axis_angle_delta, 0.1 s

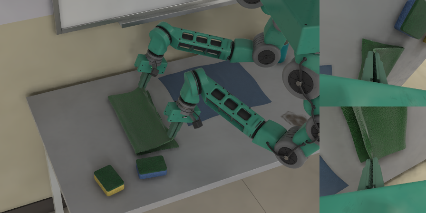R 359 -315 32, 34 5 -94, 93 14 34, 4. L 307 -31 33, 34 5 -94, 93 14 34, 3. Base. Camera 654 1252 1356, -17 -73 -66, -98 21 3

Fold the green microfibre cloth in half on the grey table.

right position: -0.2 -0.1 -0.4; gripper: 0.7
left position: -0.2 0.0 -0.5; rotation: 0.20 -0.98 0.06 0.1; gripper: 0.0
base: 0.0 0.0 0.0
